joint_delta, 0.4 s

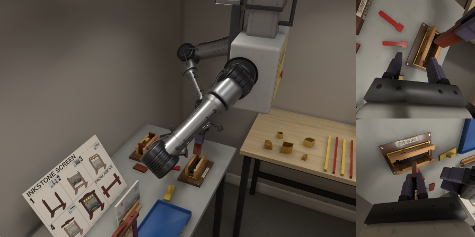R joints 74 6 -133 122 31 -52 -35, 226 33 175, 2 34 -94, 6 94 34, 9. L joints 43 53 -96 118 59 -34 -11, 292 133 149, -3 -59 -81, -97 -19 17, 58. Torso joints 560. Base. Camera -161 1259 1114, 32 -78 -53, -93 -38 0

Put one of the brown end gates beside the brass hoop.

R501438511458715385412491 L531403557339531334760500 B500500500
